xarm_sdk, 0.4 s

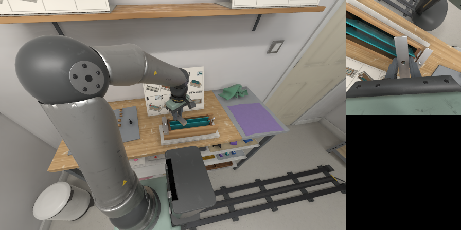R -179 -348 1038, 1 0 -100, 84 54 1, 25. Base. Head -100 48. Camera -81 72 1526, -12 -66 -74, -98 17 0
arm.set_servo_cartesian([-179.4, -347.7, 1038.2, 179.6, 0.1, 122.4])
arm.set_gripper_position(196)
base.move(0.0, 0.0, 0.0)
head.move(-100.0, 48.0)

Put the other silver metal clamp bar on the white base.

arm.set_servo_cartesian([-265.7, -349.9, 1038.1, 180.0, 0.2, 109.0])
arm.set_gripper_position(11)
head.move(-99.9, 48.0)
